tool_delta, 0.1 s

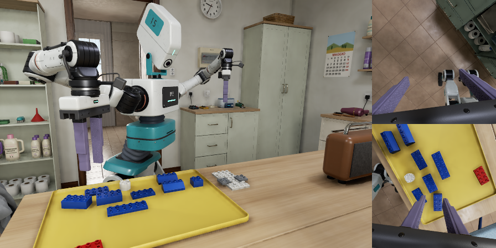R -235 198 542, 1 100 0, -20 0 -98, 44. L 232 98 1343, 0 100 -1, -17 -1 -99, 128. Base. Camera 315, 0 18 98, 100 -1 0

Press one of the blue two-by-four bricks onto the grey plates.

R473516512499499489505 L500500500500500500500 B500500500
